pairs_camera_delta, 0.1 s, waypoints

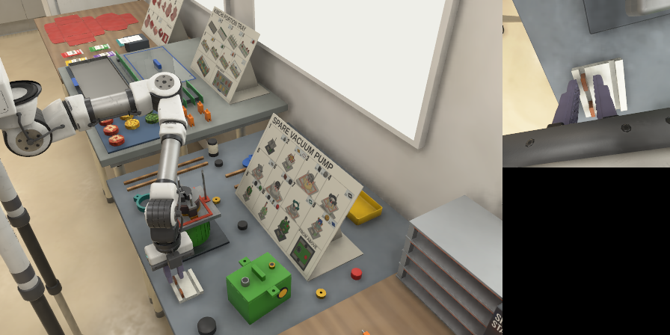R -202 286 1166, 3 80 60, 88 -31 36, 20. Base. Camera 953, -3 -80 -60

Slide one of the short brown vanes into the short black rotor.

position x=+0 y=+2 z=+0 rotation rx=-0.1 ry=+0.5 rz=+0.4 | base forward=+0 left=+0 turn_left=+0.0
